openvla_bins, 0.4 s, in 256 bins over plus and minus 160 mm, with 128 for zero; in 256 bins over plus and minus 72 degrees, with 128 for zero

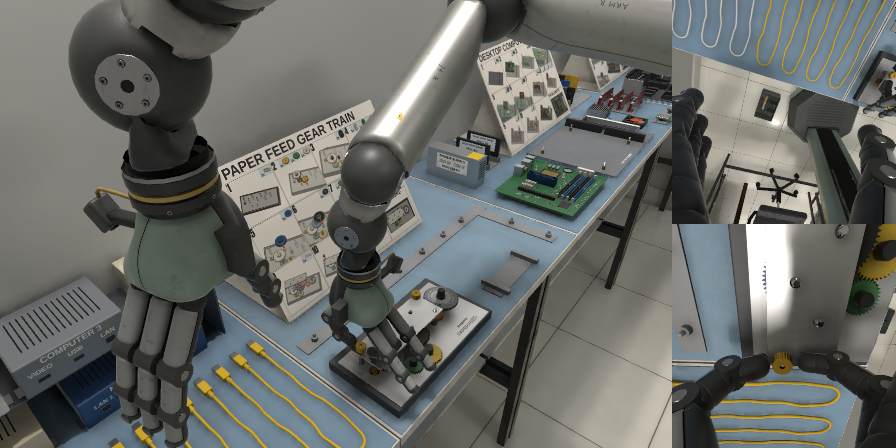R 40 193 745, 6 84 55, 80 29 -52, 21, tips 0 -20 129, 23 103 129, 0 18 131, -23 100 132. L -99 104 410, 5 83 55, 49 -50 71, 126, tips 0 76 145, 23 -74 147, 0 -74 147, -23 -74 147. Base. Camera 1426, -5 -83 -55

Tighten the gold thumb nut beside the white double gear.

128 128 128 128 128 128 27 128 133 128 128 128 128 128 124 128 128 128 129 128 128 128 128 128 128 255 128 128 128 128 128 128 128 128 128 128 128 128 128 128 128
